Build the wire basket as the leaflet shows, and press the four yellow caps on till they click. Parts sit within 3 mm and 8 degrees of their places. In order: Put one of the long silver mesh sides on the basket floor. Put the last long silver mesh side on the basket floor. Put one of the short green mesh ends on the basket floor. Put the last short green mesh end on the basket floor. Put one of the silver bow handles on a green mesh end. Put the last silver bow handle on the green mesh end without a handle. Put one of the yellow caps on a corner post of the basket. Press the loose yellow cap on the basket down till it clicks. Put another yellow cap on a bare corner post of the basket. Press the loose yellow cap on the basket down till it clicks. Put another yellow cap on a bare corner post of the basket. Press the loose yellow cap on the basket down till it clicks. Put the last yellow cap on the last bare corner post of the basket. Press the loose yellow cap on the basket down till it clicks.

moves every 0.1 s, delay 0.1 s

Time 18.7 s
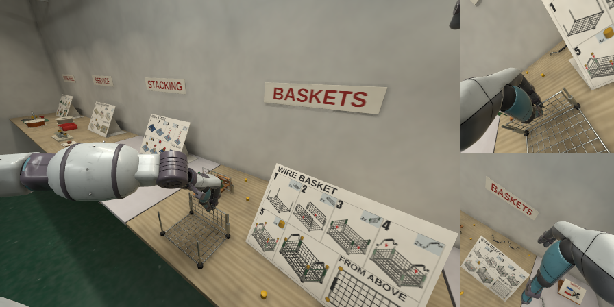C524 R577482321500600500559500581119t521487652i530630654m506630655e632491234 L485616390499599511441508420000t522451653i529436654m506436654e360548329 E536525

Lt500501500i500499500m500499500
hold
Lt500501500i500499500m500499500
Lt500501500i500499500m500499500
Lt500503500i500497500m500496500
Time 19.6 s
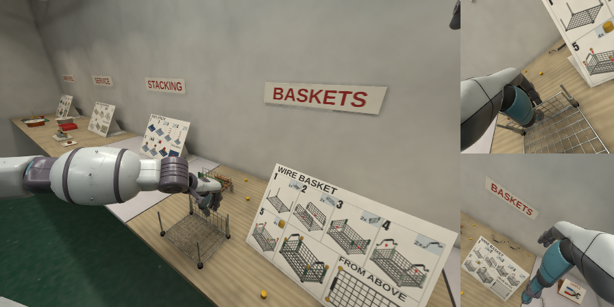C524 R578482321500600500559500581119t521487652i530630654m506630655e632491234 L485618390499599511441508419014t522460653i529426654m506425654e360549329 E536525

hold
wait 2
L500492500
L500483501
L500475507
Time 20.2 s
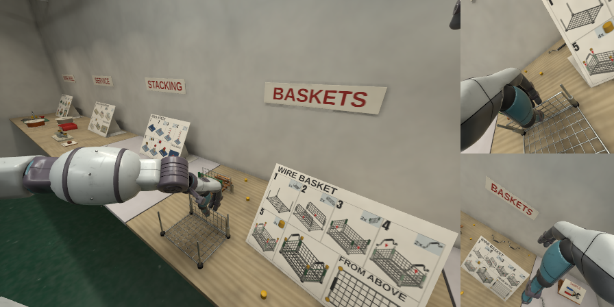C524 R577482321500600499559500581119t521487652i530630654m506630655e632491234 L485617390499599511441508419016t522460653i529424654m506424654e360548329 E536525

L501473516
L501478533498501500500
L502485547497502500500
L502492555497502500500e520515520
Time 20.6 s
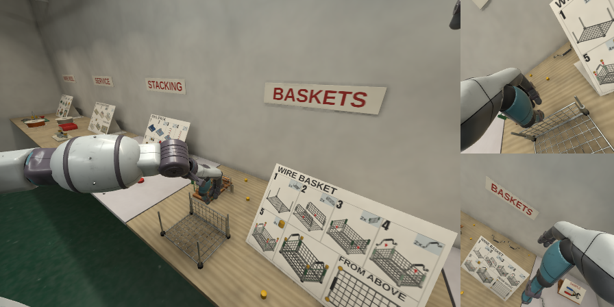C524 R577482320500600500559500581119t521487652i530630654m506630655e632491235 L485607397499599511441508420016t522460653i529424654m506424654e361549331 E536525

L503495556497502500500
L503496556498502500500
L502499555498502500500
L502500556498501499500
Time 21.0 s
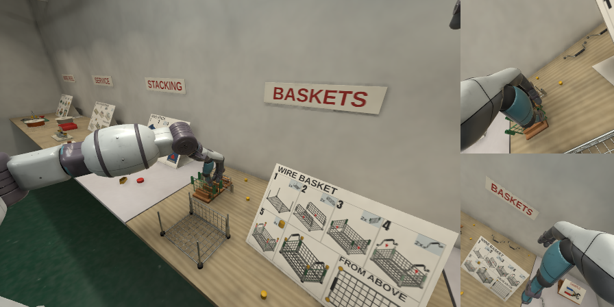C524 R577482321500600500559500581119t521487652i530630654m506630655e632491234 L486604420499600505438504421016t522460653i529424654m506424654e370556339 E536525

L502502556498501499500
L502505553499502500500
L502507547499502500500e531511519
L501510533
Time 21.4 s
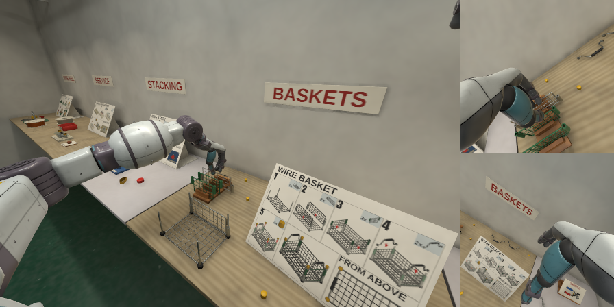C524 R577482320500600500559500581119t521487652i530630654m506630655e632491234 L487605443500600501436501423016t522460653i529424654m506424654e384564349 E536525

L500511520
L500508508501500501500
hold
L500500500
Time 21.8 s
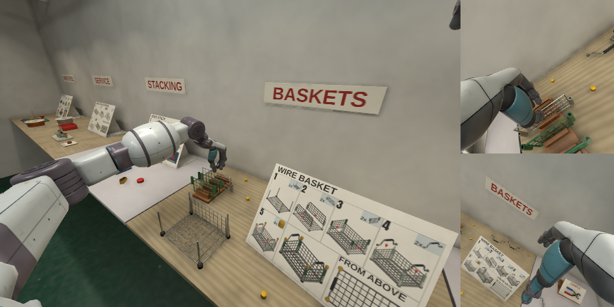C524 R578482321500600499559500581119t521487652i530630654m506630655e632491234 L487609453500600500435500424016t522460653i529424654m506424654e391566353 E536525

hold
L500502500
L501506501
L501511502500499499500
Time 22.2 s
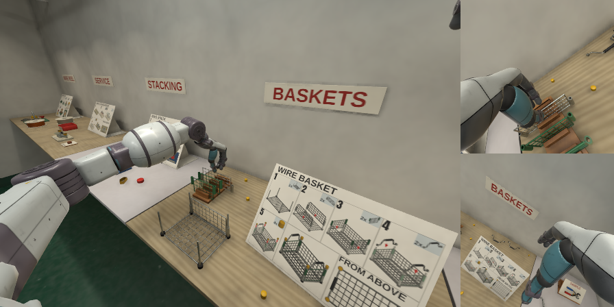C524 R578482321500600500559500581119t521487652i530630654m506630655e632491234 L487609453499600500435500424016t522460653i529424654m506424654e391566353 E536525

L501516503
L501518502
L501517501
L500514500
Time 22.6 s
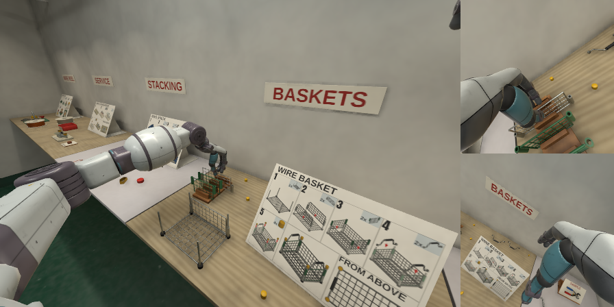C524 R578482321500600500559500581119t521487652i530630654m506630655e632491234 L488615454500600500436500423016t522460653i529424654m506424654e392568353 E536525

L500508500
hold
hold
Lt500498500i500501500m500501500
Lt500495500i500505500m500505500
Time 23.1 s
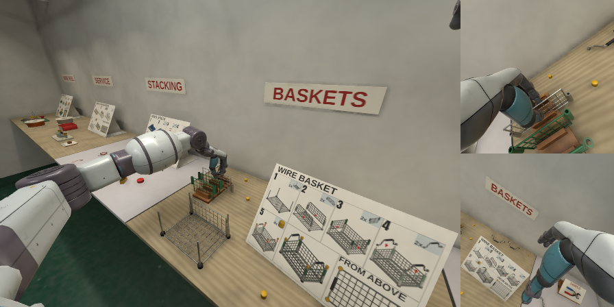C524 R578482321500600500559500581119t521487652i530630654m506630655e632491234 L488619454500600500436500423016t522460653i529424654m506424654e392570352 E536525

hold
Lt500495500i500505500m500505500
Lt500496500i500505500m500505500
Lt499496500i500505500m500505500
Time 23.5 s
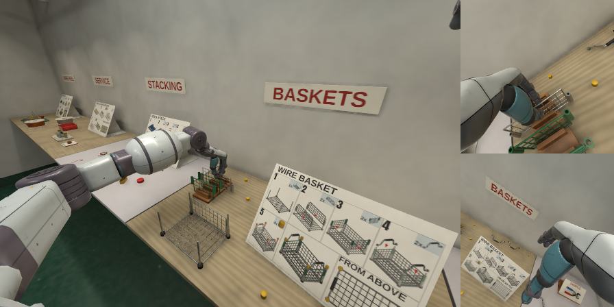C524 R578482321500600500559500581119t521487652i530630654m506630655e632491234 L488619454500600500436500423006t522455653i529429655m506429654e392570352 E536525

Lt499500500i500505500m500505500
Lt500498499i500501499m500500499
Lt501494498i500503498m500499499
Lt501490497i500504498m500500499
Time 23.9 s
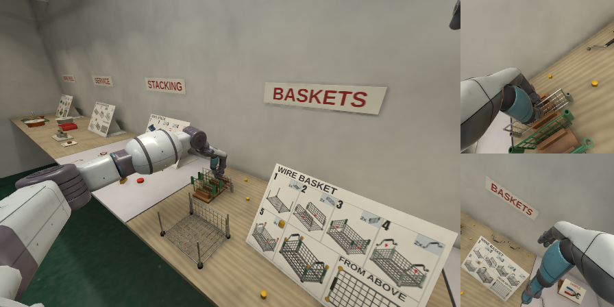C524 R578482321500600500559500581119t521487652i530630654m506630655e632491234 L488619454500600500436500423000t521454653i529433655m506434654e392570352 E536525

L500499500i500505498
L500494500
L500488500m500501500
L500481500
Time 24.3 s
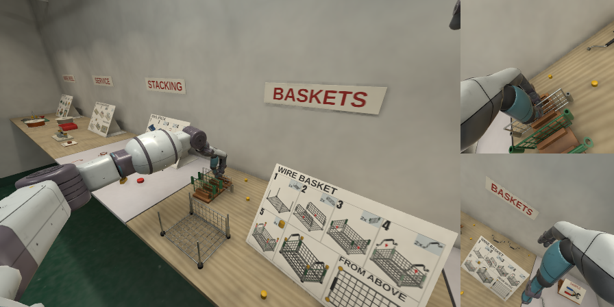C524 R578482321500600500559500581119t521487652i530630654m506630655e632491234 L488618454500600500436500423000t522451653i530434654m506434653e392569352 E536525

L500478500
L500480500i500505499
L500484500
L500491500m500502499
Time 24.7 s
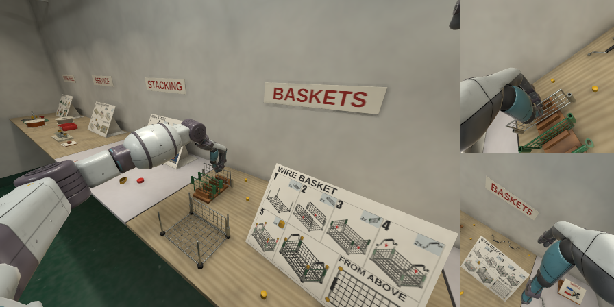C524 R577482321500600499559500581119t521487652i530630654m506630655e632491234 L488610454500600500436501423000t522450652i530434654m506433654e392568353 E536525

hold
L500500500
hold
L500498500
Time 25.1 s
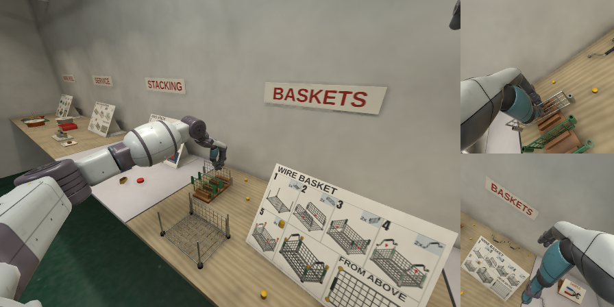C524 R578482321500600499559500581119t521487652i530630654m506630655e632491234 L488608454500600500436500423000t522451653i530435654m506433654e392567353 E536525

L500492500e500495501
L500483498m500503499e499492501
L500471492t499493498e496489500
L500465484
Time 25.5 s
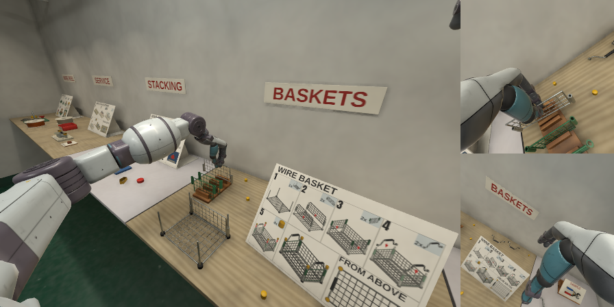C524 R578482321500600499559500581119t521487652i530630654m506630655e632491234 L488603454500600500436500423000t522451653i530435654m506434654e392565353 E536525

L499466470500499501500i500505498
L496472458
L492480450501499501500
L489486448
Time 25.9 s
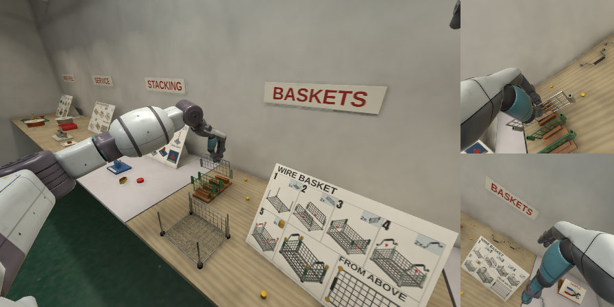C524 R577482320500600499559501581119t521487652i530630654m506630655e632491234 L487590440499600501437501422000t522451653i530435654m506434654e385560350 E536525

L488491447500499501500
L488493447
L487496447499499501500
L486497448
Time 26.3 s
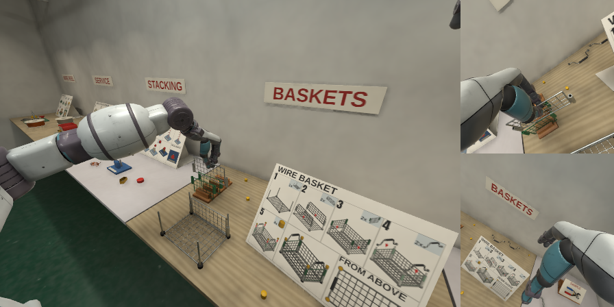C524 R577482320500600499559501581119t521487652i530630654m506630655e632491234 L482586418498600503438501422000t522451653i530435654m506434654e371553340 E536525

L485498447499499501500
L484499447
L483500448500499500500
L482501448500499500500e473475462
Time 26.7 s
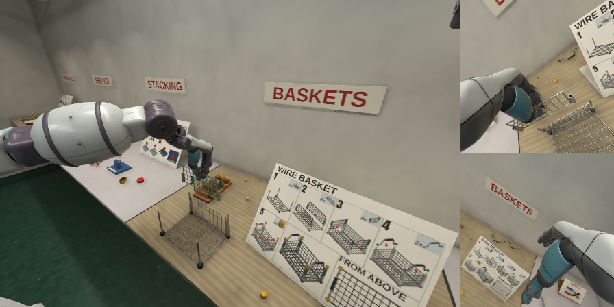C524 R577482320500600499559501581119t521487652i530630654m506630655e632491234 L475585396497600503439501421000t522451653i530435654m506434654e358543327 E536525

L482502448499499501500e477476463
L482503449499499501500e478476461
L482506453e480476460
L483506458e483479461
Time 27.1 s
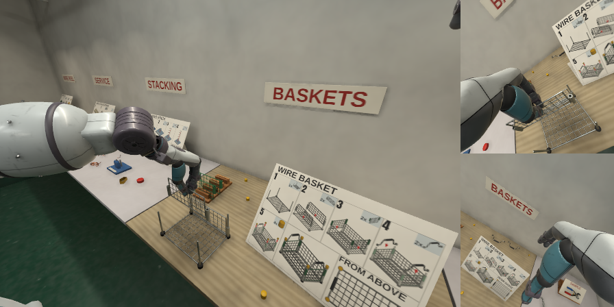C524 R577482320500600499559501581119t521487652i530630654m506630655e632491234 L468586374496600504441501420000t522451653i530435654m506434654e348532311 E536525

L486508469499500500500
L491509481i500504499m500503498
L496506492
hold
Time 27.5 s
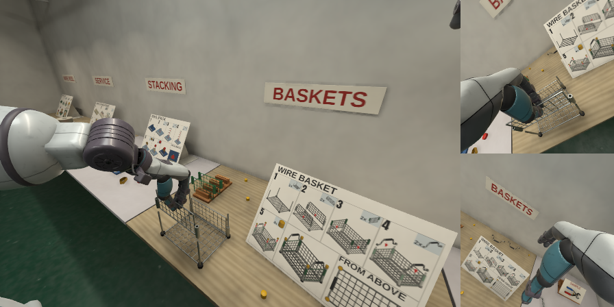C524 R577482320500600500559500581119t521487652i530630654m506630655e632491235 L463589363496600504441501419000t522451653i530435654m506434653e342525298 E536525

L500501500
hold
hold
hold
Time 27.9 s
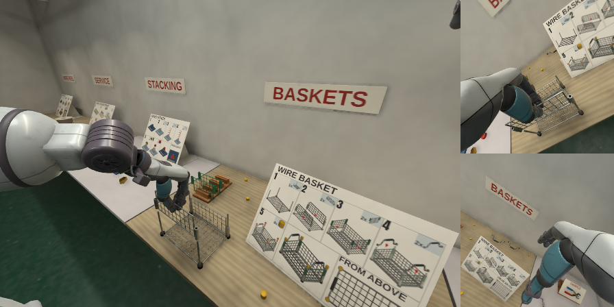C524 R577482320500600499559501581119t521487652i530630654m506630655e632491234 L463590362496600503441501420000t522451653i530435654m506434653e342525296 E536525

L500503500
L500507500499500499500
L500508500
L499507501
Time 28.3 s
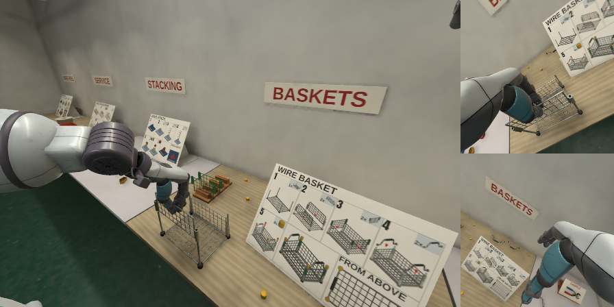C524 R577482320500600500559500581119t521487652i530630654m506630655e632491234 L463592362497600502441500420000t522451653i530435654m506434653e342525297 E536525

L500506500
L500506500
hold
L500501500
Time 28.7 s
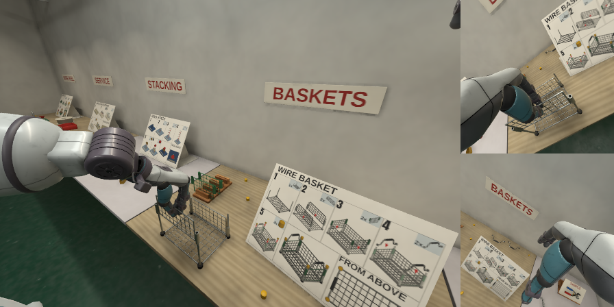C524 R577482320500600500559500581119t521487652i530630654m506630655e632491234 L463594362497600502441500420000t522451653i530435654m506434653e342524297 E536525

hold
hold
L500508500
L500518500
L500528500
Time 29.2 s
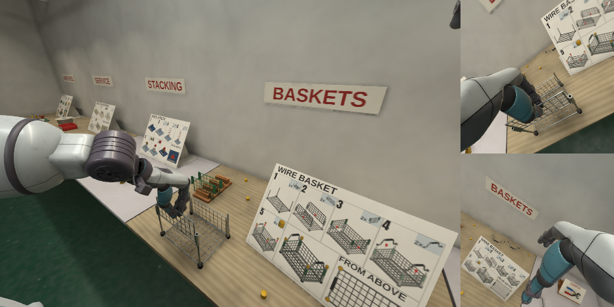C524 R577482320500600500559500581119t521487652i530630654m506630655e632491234 L463597362497600503441500420000t522451653i530435654m506434653e342524297 E536525

L500533500
L500535500501499499500e501508507
L500533500
L500527500
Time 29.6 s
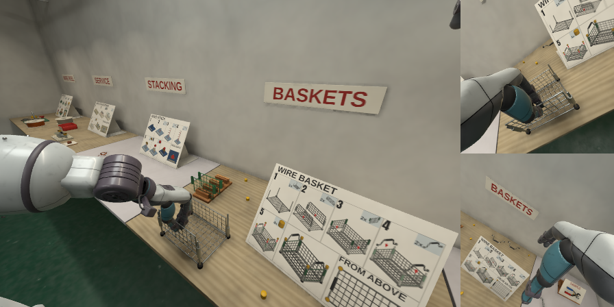C524 R578482320500600500559500581119t521487652i530630654m506630655e632491234 L463611362498600503441501419000t522451653i530435654m506434653e343526300 E536525

L500521499t499495499
L500511500t500498500i500501500m500501500
L500504500t500500499i500499500m500499500
Lt500500499
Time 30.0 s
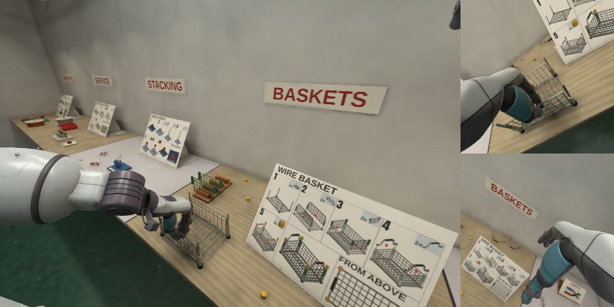C524 R578482321500600500559500581119t521487652i530630654m506630655e632491234 L463618362498600503441501419000t522452653i530435655m506434654e344528303 E536525

Lt500501500i500499500m500499500
Lt500501500i500499500m500499500
Lt500503500i500497500m500496500
Lt500507500i500489500m500493500
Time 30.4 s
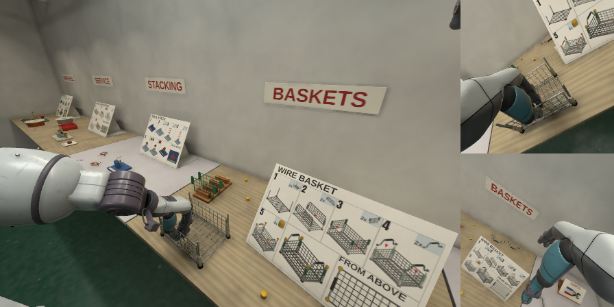C524 R578482321500600500559500581119t521487652i530630654m506630655e632491234 L463618362498600503441501419000t522453653i530433655m506433654e344528303 E536525

Li500491500m500493501
Lm500495501
hold
Lt500501500
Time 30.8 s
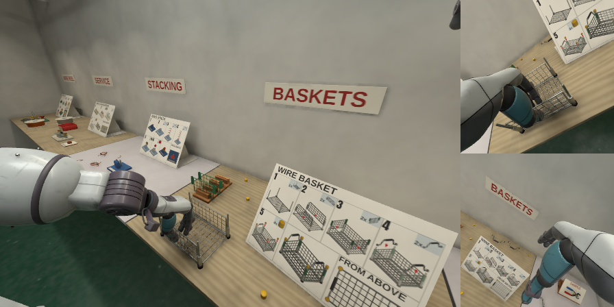C524 R578482321500600500559500581119t521487652i530630654m506630655e632491234 L463618362498600503441501419015t522460653i530424654m506425654e344528303 E536525

Lm500499500
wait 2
L500491500
L500482501
L502476507
L505474517499501500500
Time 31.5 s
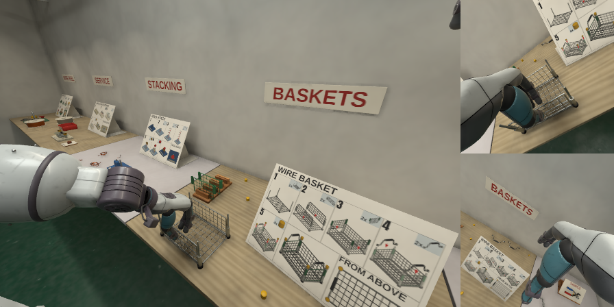C524 R577482321500600499559500581119t521487652i530630654m506630655e632491234 L463615362498600503441501419016t522460653i530424654m506424654e344527302 E536525

L508478533
L510484546499501499500
L511491553499502499500
L511494554
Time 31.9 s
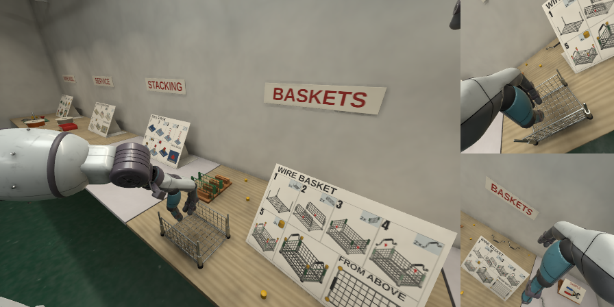C524 R578482320500600500559500581119t521487652i530630654m506630655e632491235 L466605375498600502440501420016t522460653i530424654m506424654e346530308 E536525

L512497554500501500500
L512498553
L511500553500501500500
L511501554500501499500
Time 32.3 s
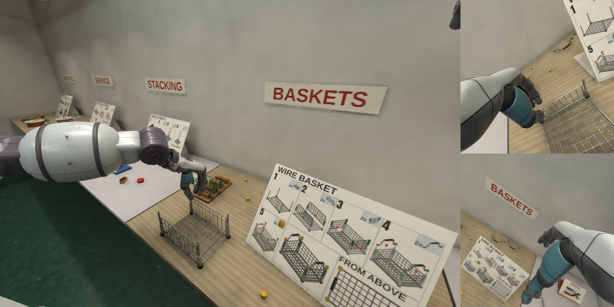C524 R577482320500600500559500581119t521487652i530630654m506630655e632491234 L470604398499600501439500421016t522460653i530424654m506424654e354540322 E536525

L511502554501501499500
L511503554501501500500
L511503554501501500500e531520530
L510503553501501500500
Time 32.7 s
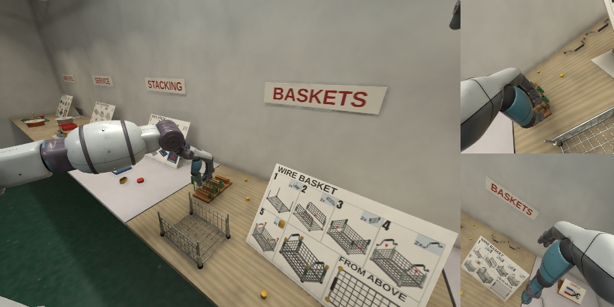C524 R577482321500600500559500581119t521487652i530630654m506630655e632491234 L475604420500600500437499422016t522460653i530424654m506424654e365551334 E536525

L509502549501501500500
L507506542500501500500
L505508530501501500500
L502509517
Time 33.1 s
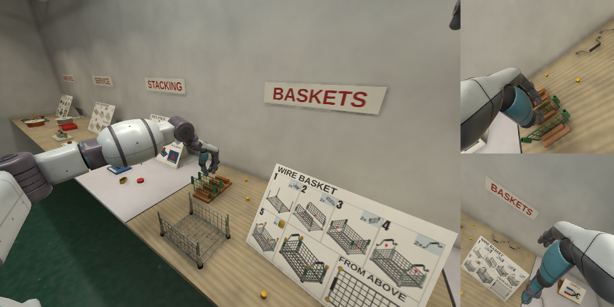C524 R578482321500600500559500581119t521487652i530630654m506630655e632491234 L479606441500600498436499423016t522460653i530424654m506424654e378559345 E536525

L500506507
L499501502501500500500
hold
hold
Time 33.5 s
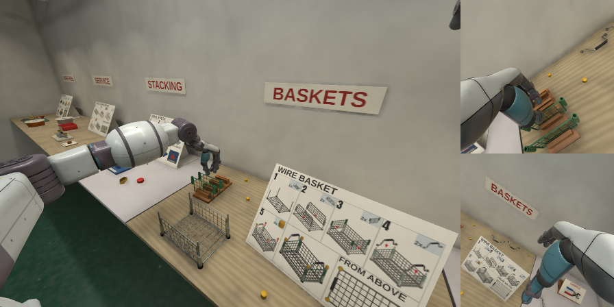C524 R578482321500600500559500581119t521487652i530630654m506630655e632491234 L480609446500600499435499424016t522460653i530424654m506424654e381560347 E536525

L500507500
L499513500501500500500
L499518500
L499519500
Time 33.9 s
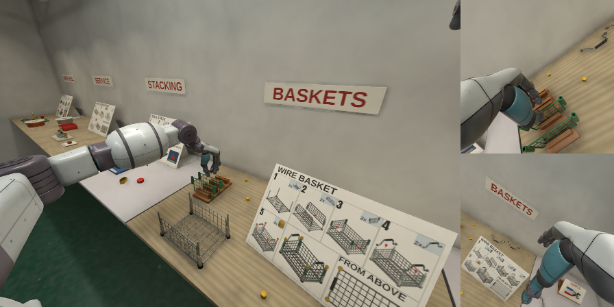C524 R578482321500600500559500581119t521487652i530630654m506630655e632491234 L479611446500600500435500424016t522460653i530424654m506424654e380561347 E536525

L499518499
L500514500
L500508500
hold
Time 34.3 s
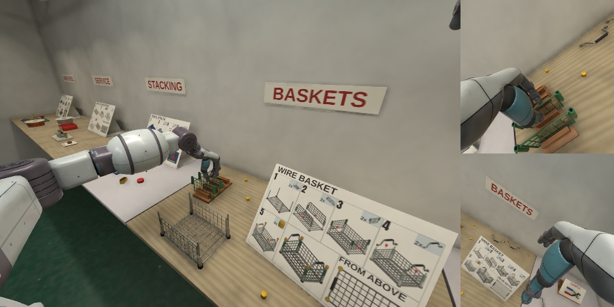C524 R578482321500600500559500581119t521487652i530630654m506630655e632491234 L479618445500600500435500424016t522460653i530424654m506424654e380563346 E536525

hold
Lt499497500i500503500m500503500
Lt499496500i500504500m500505500
Lt500496500i500505500m500505500
Lt500496500i500505500m500505500
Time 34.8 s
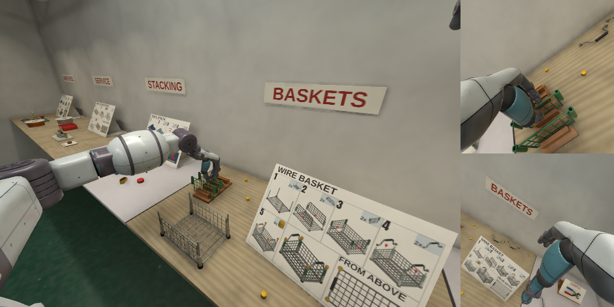C524 R578482321500600500559500581119t521487652i530630654m506630655e632491234 L479619445500600500435500424011t521458653i530426655m506426654e380563346 E536525

Lt500496500i500505500m500505500
Lt500496500i500505500m500505500
Lt500501500m500502500
Lt500498499i500501499m500500499
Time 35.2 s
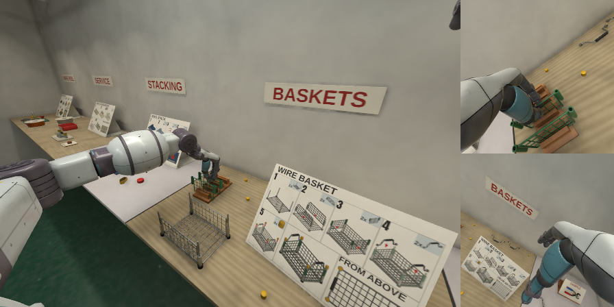C524 R578482321500600500559500581119t521487652i530630654m506630655e632491234 L479619445500600500435500424001t521454653i530432655m506433655e380563346 E536525

Lt501494498i499503498m500500499
hold
L500497500t500494498i500503499m500501500
L500491500
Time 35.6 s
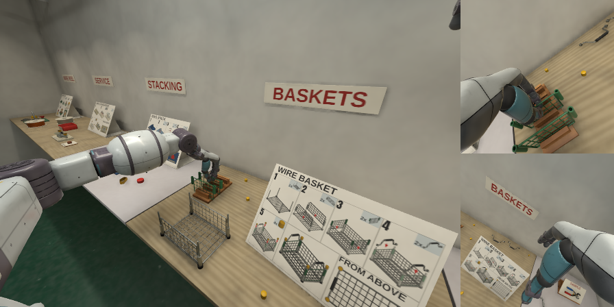C524 R578482321500600500559500581119t521487652i530630654m506630655e632491234 L479619445500600500435500424000t522453653i529434654m506433654e380563346 E536525

L501484500t499497499i500502500
L500479500
L500478500t499497499i500504499
L500481500t499495499i500504498
